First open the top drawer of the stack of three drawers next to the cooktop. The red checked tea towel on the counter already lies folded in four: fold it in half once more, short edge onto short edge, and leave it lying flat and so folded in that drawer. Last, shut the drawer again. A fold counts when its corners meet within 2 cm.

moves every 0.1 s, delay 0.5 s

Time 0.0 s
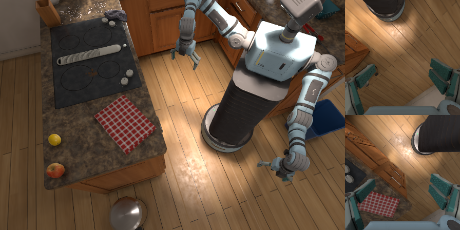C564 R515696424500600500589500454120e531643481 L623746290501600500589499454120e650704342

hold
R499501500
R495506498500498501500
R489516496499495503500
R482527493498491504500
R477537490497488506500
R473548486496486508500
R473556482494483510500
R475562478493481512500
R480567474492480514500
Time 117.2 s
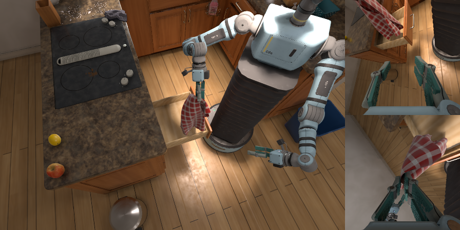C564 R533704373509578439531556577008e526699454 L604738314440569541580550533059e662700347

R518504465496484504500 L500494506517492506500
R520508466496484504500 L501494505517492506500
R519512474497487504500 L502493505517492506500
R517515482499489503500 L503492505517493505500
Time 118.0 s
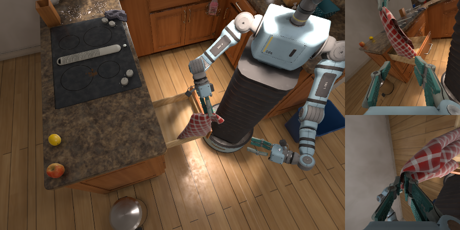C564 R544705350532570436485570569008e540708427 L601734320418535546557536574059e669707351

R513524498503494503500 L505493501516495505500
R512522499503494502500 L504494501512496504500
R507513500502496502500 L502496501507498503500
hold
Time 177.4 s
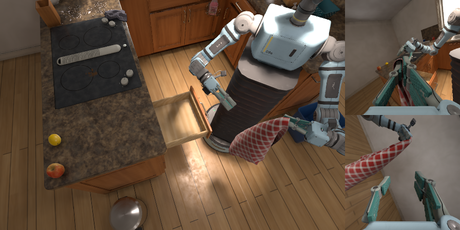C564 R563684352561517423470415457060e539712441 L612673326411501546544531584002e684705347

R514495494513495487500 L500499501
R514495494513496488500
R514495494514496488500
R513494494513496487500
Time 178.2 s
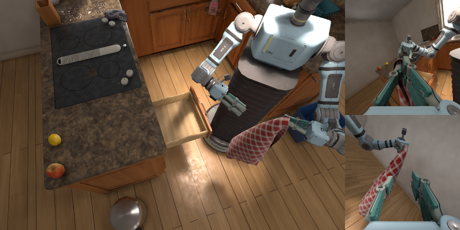C564 R574681347576518438453450427045e546712422 L612672327411501546544531584002e684705347

R512495495512496489500
R510496496510497491500
R506498498506499494500
R502499500502500498500
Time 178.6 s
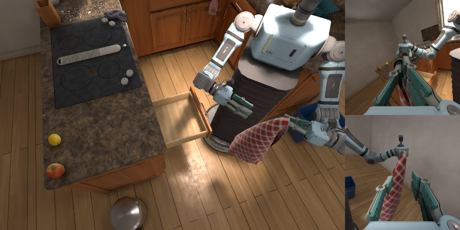C564 R580678344584514447452475416045e551710415 L612672326411501546544531584002e684705347

hold
hold
hold
hold
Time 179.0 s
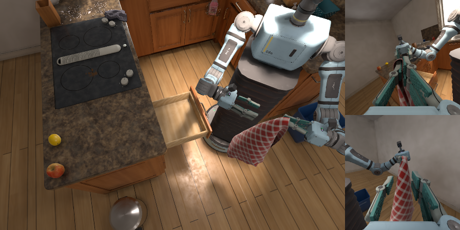C564 R585677341589509455455498411045e555709409 L612672326411501546544531584002e684705347

hold
R500500500
hold
hold
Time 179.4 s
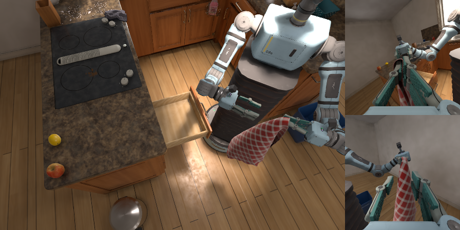C564 R585676341589508455455500411045e556709409 L612672327411501546544531584002e684705347

hold
hold
hold
hold
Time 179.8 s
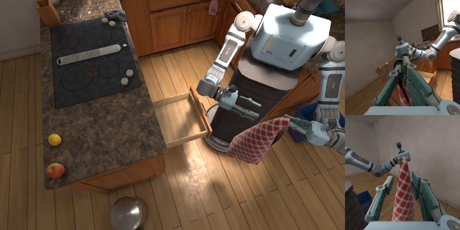C564 R585676341589508455455500411045e556709409 L612672326411501546544531584002e684705347

hold
hold
hold
hold
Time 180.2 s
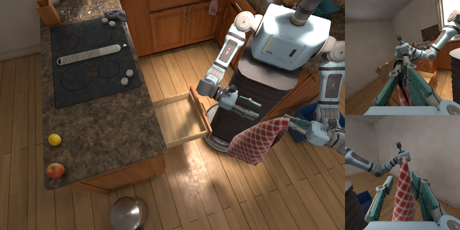C564 R585676341589508455455500411045e556709409 L612672327411501546544531584002e684705347

hold
hold
hold
hold
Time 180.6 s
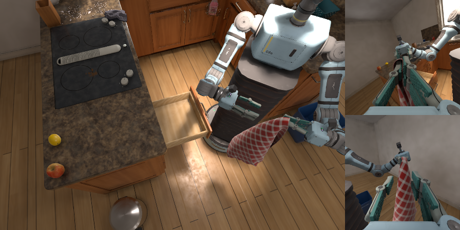C564 R585676341589508455455500411045e556709409 L612672326411501546544531584002e684705347

hold
hold
hold
hold
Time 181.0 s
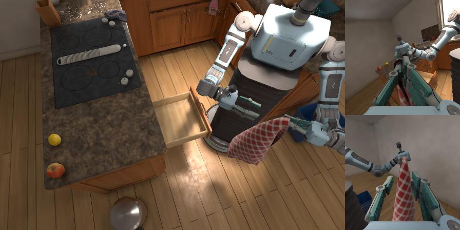C564 R585676341589508455455500411045e556709409 L612672326411501546544531584002e684705347

hold
hold
hold
hold
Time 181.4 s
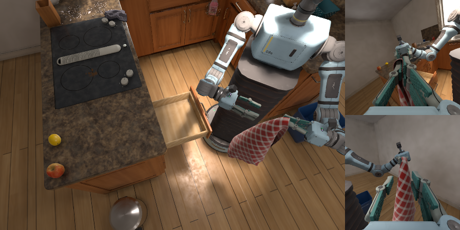C564 R585676341589508455455500411045e556709409 L612672326411501546544531584002e684705347

hold
hold
hold
hold
hold
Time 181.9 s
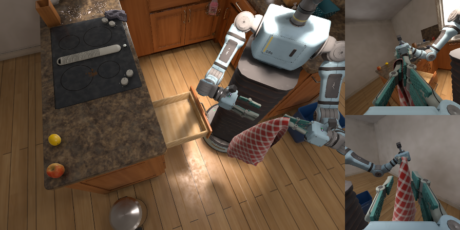C564 R585676341589508455455500411045e556709409 L612672326411501546544531584002e684705347

hold
hold
hold
hold
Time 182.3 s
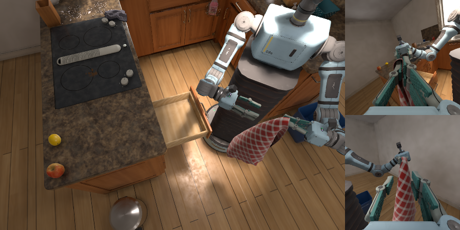C564 R585676341589508455455500411045e556709409 L612672326411501546544531584002e684705347

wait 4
R503500497504500497510
R506501494509500494500
R509502492513500493500
R510501491514500492500
R510501491515500491500
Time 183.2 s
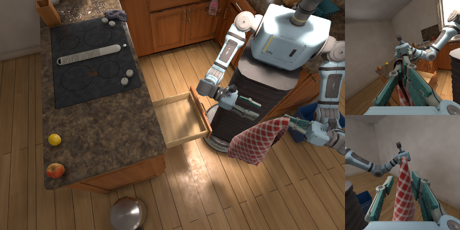C564 R585676341589508455455500411045e556709409 L612672326411501546544531584002e684705347

R510501491515500492500
R508501493513500493500
R507501494510501494500
R507501495505501497500
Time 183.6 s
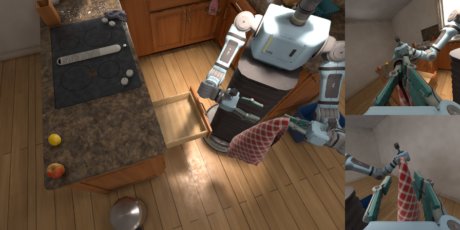C564 R587677339589507456455514412055e558709407 L612672327411501546544531584002e684705347

R509500495502500499500
R510499495
R510499495
R510499496
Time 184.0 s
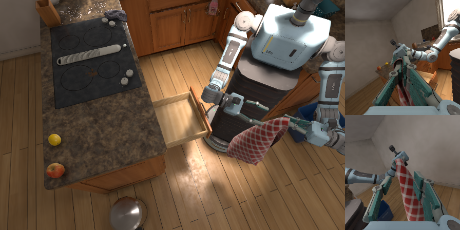C564 R592677335591505458459537417055e562708404 L612672326411501546544531584002e684705347

R510500496
R509500497
R509500497
R509500496
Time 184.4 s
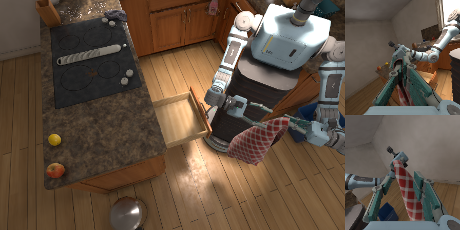C564 R595678333591505458460543419055e565707402 L612672327411501546544531584002e684705347

R509500496
R506499497
hold
hold
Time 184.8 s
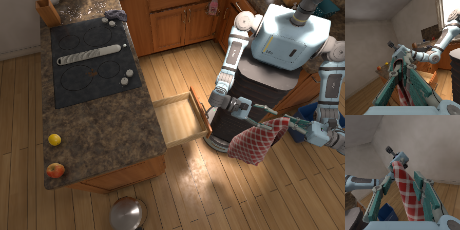C564 R599677331591505458460543419055e569707401 L612672326411501546544531584002e684705347

hold
hold
hold
hold
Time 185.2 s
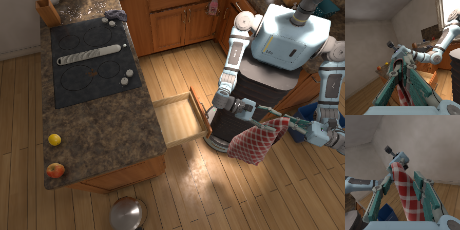C564 R603677329591505458460543419055e572707399 L612672326411501546544531584002e684705347

hold
hold
hold
hold
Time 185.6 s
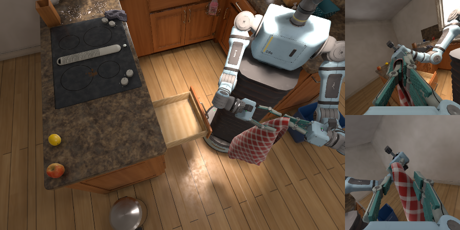C564 R603677329591505458460543419055e572707399 L612672327411501546544531584002e684705347

hold
hold
hold
hold
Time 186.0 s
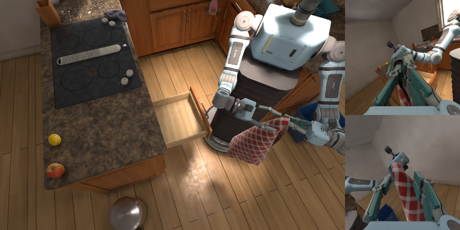C564 R603677329591505458460543419055e572707399 L612672326411501546544531584002e684705347

hold
hold
hold
R500500501500500500460
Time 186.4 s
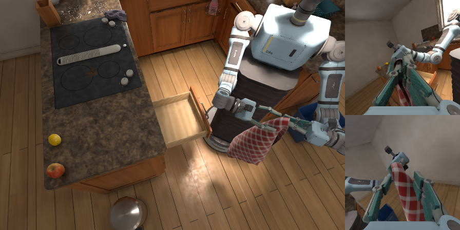C564 R603677329591505458460543419055e572707399 L612672326411501546544531584002e684705347

R500500501500500500460
R500500500500500500460
R500500500500500500490
R500500500500500500490
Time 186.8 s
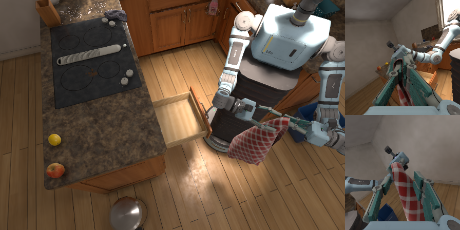C564 R603677329591505458460543419055e572707399 L612672326411501546544531584002e684705347

R500500500500500500491
R500500500500500500491
R500501500500500500494
R501501500500500500494 L500499501500501501500
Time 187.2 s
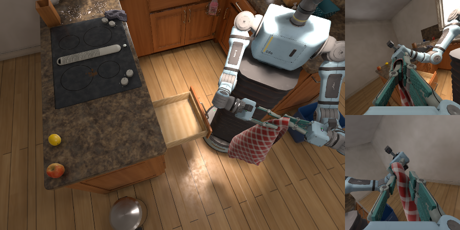C564 R603677329591505458460543419023e572707399 L612673326411501546544531584002e684705347

R501501500500500500494
hold
hold
hold
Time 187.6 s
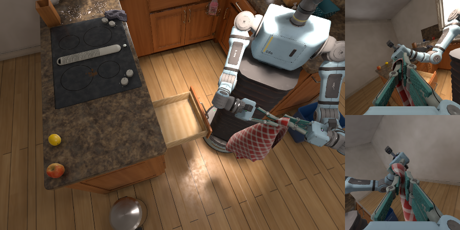C564 R603677329591505458460542419012e572707399 L612673326411501546544531584002e684705347

hold
hold
hold
hold
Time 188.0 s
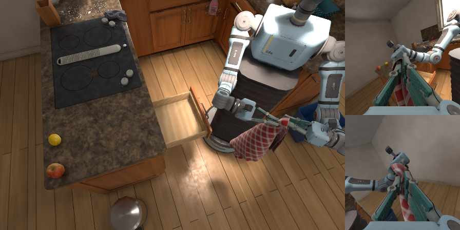C564 R603677329591504458460542418008e572707399 L613673326411501546544531584002e684705347

hold
hold
hold
hold
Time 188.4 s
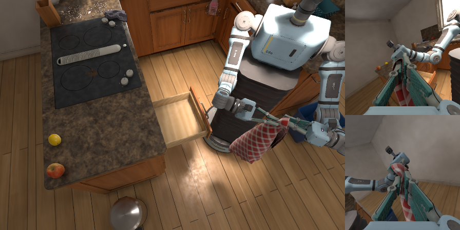C564 R603677329591504458460542418007e572707399 L613673326411501546544531584002e684705347

hold
hold
hold
hold
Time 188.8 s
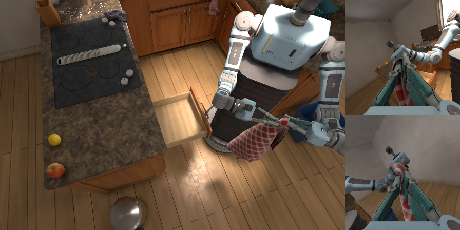C564 R603677329591504458460542418007e572707399 L613673326411501546544531584002e684705347

L499499501500500501514
L499499501500500501510
hold
hold
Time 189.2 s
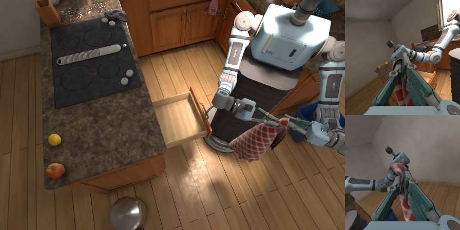C564 R603677329591504458460542418007e572707399 L613673326411501546544531584002e684705347

R500499501
hold
hold
R500500500
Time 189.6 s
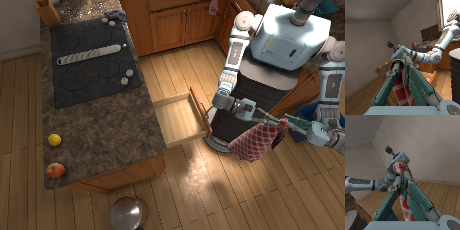C564 R603678329591504458460542419004e572707399 L613673326411501546544531584013e684705347

hold
hold
hold
hold
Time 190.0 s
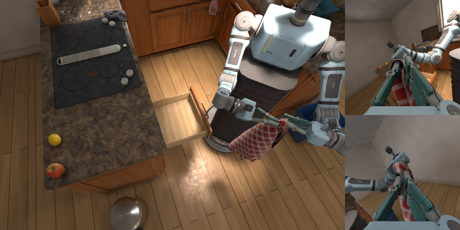C564 R603677329591505458460542419004e572707399 L612673326411500546544531584012e684705347

hold
hold
hold
hold
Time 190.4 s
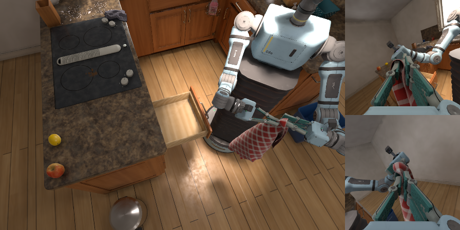C564 R603678329591505458460542419004e572707399 L612673326411500546544531584012e684705347

hold
hold
hold
hold
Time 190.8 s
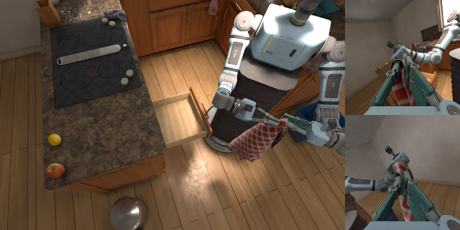C564 R603678329591505458460542419004e572707399 L612673326411500546544531584012e684705347

hold
hold
hold
hold
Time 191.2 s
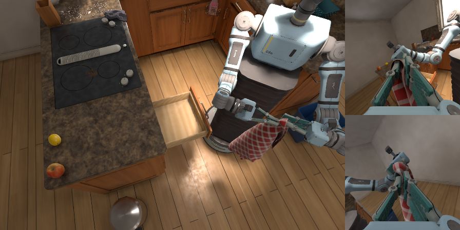C564 R603678329591505458460542419004e572707399 L612673326411500546544531584012e684705347

hold
hold
hold
L506500497
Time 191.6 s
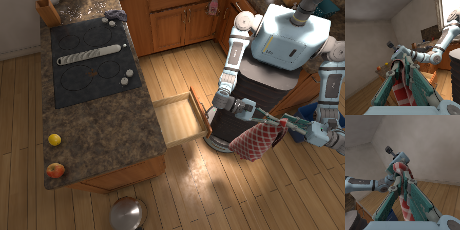C564 R603678329591505458460542419004e572707399 L612673326411500546544531584012e684705347

L513500494
L516500492
L516500492
L516500492
L515501493
L516501493
L515500493
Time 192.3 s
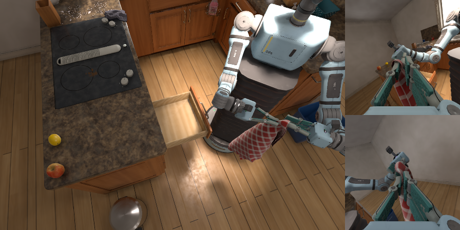C564 R603678329591504458460542419004e572707399 L616673325411500546544531584012e686704347

L509499496
L503500499
hold
hold
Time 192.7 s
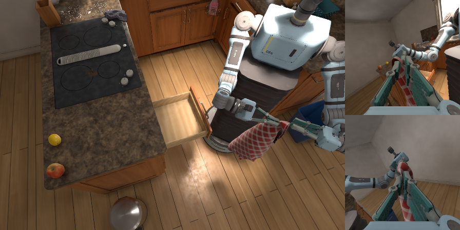C564 R603678329591505458460542419004e572707399 L623673321411500546544531584012e691702346

hold
hold
hold
L501502499494500502540
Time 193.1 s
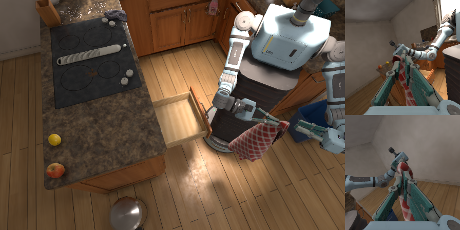C564 R603678329591505458460542419004e572707399 L626673320411500546544531584012e693700345

R499499500499500501500 L502504499488501505540
L502504498485501506540
R499500500499500501500 L502504498484501507532
R500500501498501501500 L503504497483501507500
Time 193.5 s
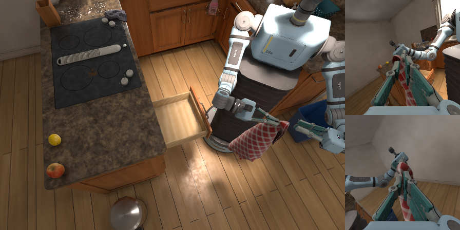C564 R603678329591505458460542419004e572707399 L626673320411500546544531584012e693700345

L504504497482502507500
R500500500498500501500 L504504498482502506500
R500500500498499501500 L503504498483501507500
R500499501498500501500 L503504497483501507500
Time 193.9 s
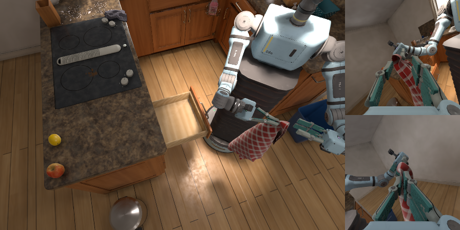C564 R603677329591505458460541418004e572707399 L627674319412502547542548577056e693700345

R500499501498500501500 L504505497483501507500
R500500501497500501500 L504505497483501506500
R501500500497500502500 L504504498483501506500
R501500500498500502500 L504503498483501507500
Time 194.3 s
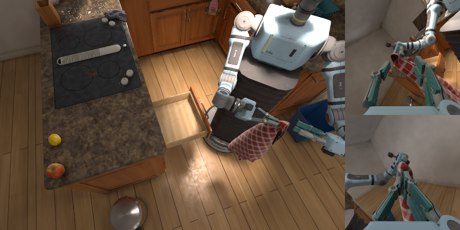C564 R603678329590505457459538417004e572707400 L629676318413505548537570560060e693699344

R500499500498500501500 L503503498483501507500
R500499501497500501500 L503504498483501507500
R500499501497500502500 L502504498483502507500
R500499501497500502500 L502504498483502506500
